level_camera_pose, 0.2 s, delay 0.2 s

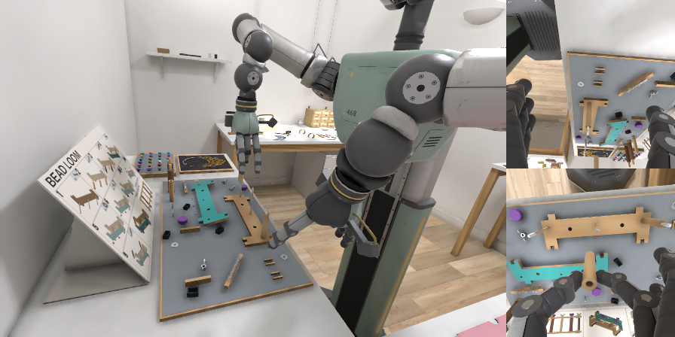R -12 246 689, 0 100 0, 32 0 -95, 11, tips 0 -16 144, 23 78 145, 0 12 146, -23 78 145. L 136 287 389, -13 91 39, -95 0 -32, 126, tips 0 76 145, 23 -74 147, 0 -74 147, -23 -74 147. Camera 456, 3 37 93, 100 -9 0
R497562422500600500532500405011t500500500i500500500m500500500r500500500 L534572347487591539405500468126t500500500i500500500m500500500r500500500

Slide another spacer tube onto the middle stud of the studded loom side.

R506563422500600500532500405000t500506498m500490496
